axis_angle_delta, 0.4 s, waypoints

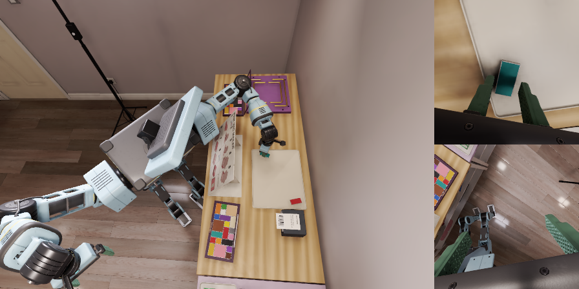R 358 -398 530, 0 0 -100, 0 -100 0, 110. L 327 504 39, 0 0 -100, 33 -94 0, 37. Base. Camera 690 -109 1310, -41 30 -86, 69 72 -7

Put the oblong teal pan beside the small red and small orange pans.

right position: 0.0 0.0 0.0
left position: -0.1 -0.1 -1.9; rotation: -0.30 -0.94 0.15 0.2
base: 0.0 0.0 0.0
